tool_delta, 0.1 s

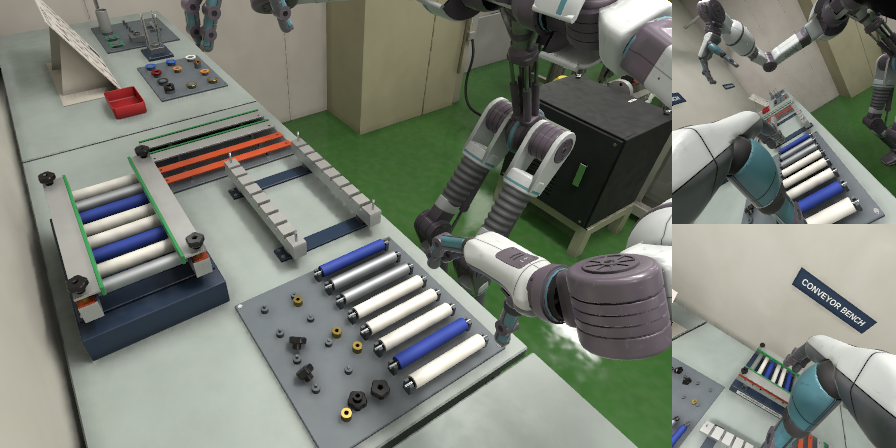R -144 259 775, 0 100 0, -85 0 -53, 119, tips 21 -14 152, 34 130 154, 9 130 155. L 203 534 456, -14 95 26, 52 30 -80, 119, tips 21 14 152, 34 -129 154, 9 -130 154. Base. Camera 723, 0 66 76, 100 0 0

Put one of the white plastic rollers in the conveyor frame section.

R500500499t500500500i500500500 L495500508501498503500t500500500i500500500m499500500 B500500500
